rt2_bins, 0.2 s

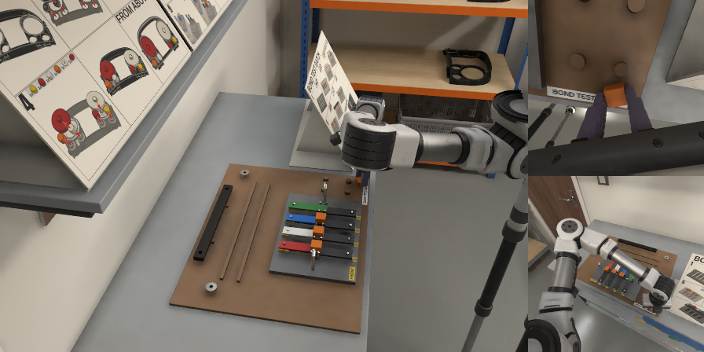R 547 -178 28, 0 0 -100, 40 -92 0, 26. Base. Camera 573 1006 915, 17 -78 -60, -98 -20 -2

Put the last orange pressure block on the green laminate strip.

0 128 128 128 128 128 128 220 128 128 128
